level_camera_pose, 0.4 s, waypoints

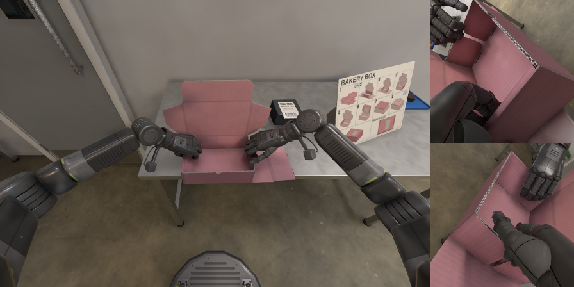R 175 539 390, -2 99 10, -100 -2 4, 0, tips 64 95 80, 23 71 100, 5 73 105, -13 68 100, -31 61 87. L -108 560 411, -5 94 35, -100 -5 0, 25, tips 15 -29 123, 21 -70 125, 4 -68 124, -12 -66 122, -28 -68 109. Base. Head 0 48. Camera 1397, 0 76 65, 100 0 0
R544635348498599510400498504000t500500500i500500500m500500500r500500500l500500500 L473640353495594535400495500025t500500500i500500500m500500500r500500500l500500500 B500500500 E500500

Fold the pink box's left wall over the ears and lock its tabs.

R544637347501600509400500504000i500500502r500500502l500500499 L473640353495594535400495500008t501488497i499509499m500505500r500503500l500503500 E499499
